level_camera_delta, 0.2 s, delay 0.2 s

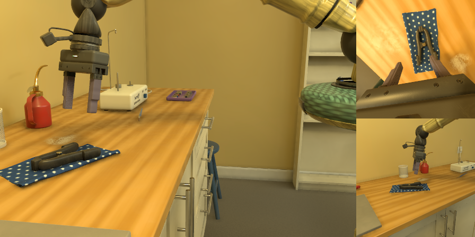R -220 160 793, -11 98 -17, -82 0 58, 71. Camera 293, 0 23 97, 100 0 0

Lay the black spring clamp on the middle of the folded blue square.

done
